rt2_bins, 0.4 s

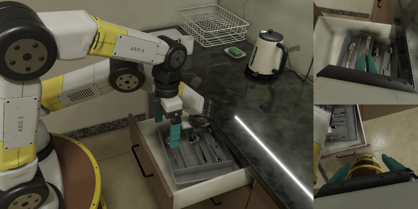R 503 -102 416, 0 0 -100, 0 -100 0, 110. L 721 147 131, 9 53 -85, 99 -16 0, 7. Camera 244 -691 1012, 29 74 -61, 93 -37 -1

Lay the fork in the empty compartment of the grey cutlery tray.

0 128 128 128 128 128 128 0 125 127 98 128 128 128 255
